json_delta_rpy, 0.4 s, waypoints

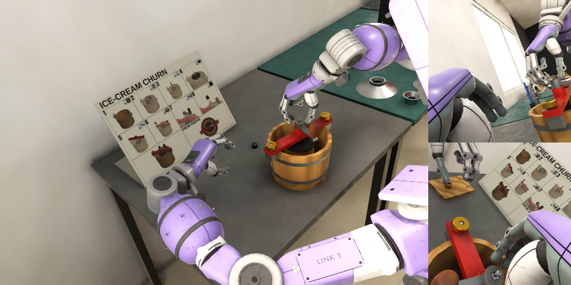R 511 38 974, 0 1 -100, 85 53 0, 30, tips 15 24 124, 24 69 125, 6 69 125, -10 40 66. L 571 254 943, 4 -74 -67, -36 61 -71, 44, tips 15 -18 124, 23 -76 125, 7 -76 125, -10 -40 66. Base. Camera -19 678 1557, 66 -44 -61, -64 -76 -14

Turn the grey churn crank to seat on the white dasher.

{"right": {"position": {"x": 0.0, "y": 0.3, "z": 0.2}, "rotation": {"roll": -0.3, "pitch": -0.1, "yaw": -24.9}, "thumb": {"thumb_x": 0.2, "thumb_y": -0.4, "thumb_z": 0.0}, "index": {"index_x": 0.0, "index_y": 0.1, "index_z": 0.0}, "middle": {"middle_x": 0.0, "middle_y": -0.1, "middle_z": 0.0}, "ring": {"ring_x": 0.0, "ring_y": -0.2, "ring_z": -0.4}}, "left": {"position": {"x": 0.2, "y": 0.0, "z": -0.1}, "thumb": {"thumb_x": 0.5, "thumb_y": 0.2, "thumb_z": 0.0}, "index": {"index_x": 0.0, "index_y": -0.4, "index_z": 0.0}, "middle": {"middle_x": 0.0, "middle_y": -0.2, "middle_z": 0.0}, "ring": {"ring_x": 0.0, "ring_y": -0.1, "ring_z": -0.5}}, "base": {"forward": -0.1, "left": 0.1, "turn_left": 0.0}}
